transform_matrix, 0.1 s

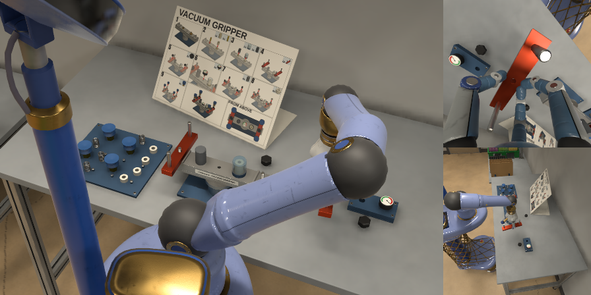R 356 -271 152, 0 -1 -100, 10 99 -1, 21, tips 0 -28 147, 7 12 141, -5 12 141. Base. Camera -602 -137 1145, 73 9 -68, 13 -99 1
matrix: -0.995 0.100 0.002 0.356 0.100 0.995 -0.006 -0.271 -0.003 -0.005 -1.000 0.152; gripper: 0.021; thumb: 0.000 -0.028 0.147; index: 0.007 0.012 0.141; middle: -0.005 0.012 0.141
base: 0.000 0.000 0.000

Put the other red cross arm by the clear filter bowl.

matrix: -0.992 0.126 0.002 0.366 0.126 0.992 -0.006 -0.247 -0.003 -0.005 -1.000 0.158; gripper: 0.006; thumb: 0.000 -0.004 0.137; index: -0.001 -0.002 0.133; middle: 0.003 -0.005 0.132
